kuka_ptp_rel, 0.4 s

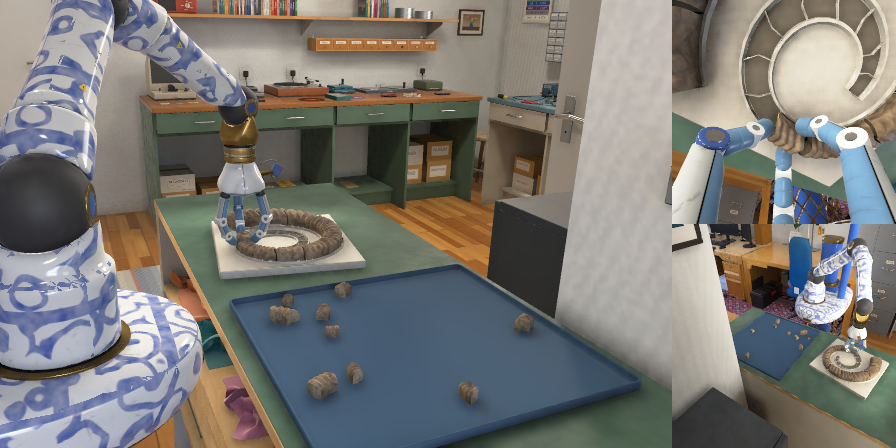R joints -76 44 -38 94 33 53 122, 397 403 40, 0 0 -100, -11 -99 0, 27, tips 0 -20 146, 19 11 147, -20 11 147. Torso joints 530. Base. Camera 107 -688 441, 39 86 -32, 91 -40 2

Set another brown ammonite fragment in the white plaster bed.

PTP_REL {A1 0.19, A2 -0.13, A3 0.50, A4 0.53, A5 -0.21, A6 -0.43, A7 -1.46}
GRIP(11.9)
